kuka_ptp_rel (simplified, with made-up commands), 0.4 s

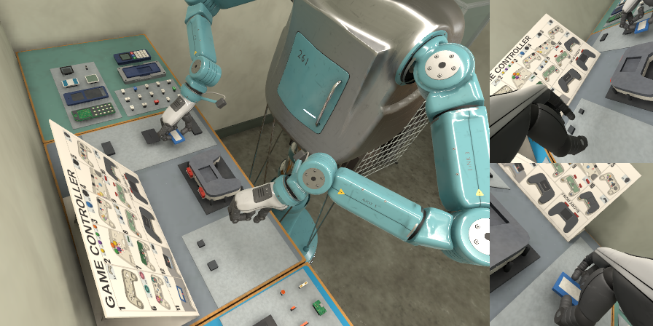R joints 49 50 -85 117 14 -65 77, 411 -182 33, 0 0 -100, 99 11 0, 19, tips 17 23 107, 17 69 108, 6 44 66. L joints 41 59 -63 127 33 -61 45, 400 191 110, 0 0 -100, -91 42 0, 21, tips 15 -22 124, 15 -72 125, 7 -43 74. Torso joints 409. Base. Camera 687 462 756, -44 -49 -76, -84 52 15

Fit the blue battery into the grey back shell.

R: PTP_REL {A1 0.39, A2 0.15, A3 0.30, A4 0.79, A5 0.61, A6 -0.75, A7 -0.26}
R: GRIP(3.8)
R: SET_middle({middle_x 0.0, middle_y 1.1, middle_z -3.3})
L: GRIP(20.9)
